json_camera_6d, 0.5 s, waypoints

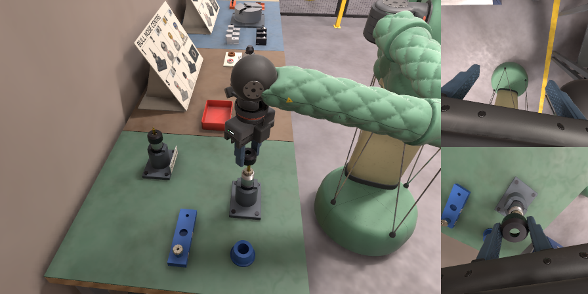R 65 20 708, 1 72 69, 74 -47 48, 41. L 683 8 563, 1 73 69, -94 -23 26, 110. Camera 677, -1 -73 -69
{"right": {"position": [0.065, 0.020, 0.708], "rotation": [-0.669, -0.509, 0.541, 0.743, -0.465, 0.481], "gripper": 0.041}, "left": {"position": [0.683, 0.008, 0.563], "rotation": [-0.345, 0.648, -0.679, -0.938, -0.230, 0.257], "gripper": 0.110}}

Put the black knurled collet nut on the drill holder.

{"right": {"position": [0.070, 0.023, 0.707], "rotation": [-0.762, -0.445, 0.470, 0.648, -0.529, 0.549], "gripper": 0.031}, "left": {"position": [0.683, 0.008, 0.563], "rotation": [-0.345, 0.647, -0.680, -0.938, -0.230, 0.258], "gripper": 0.110}}
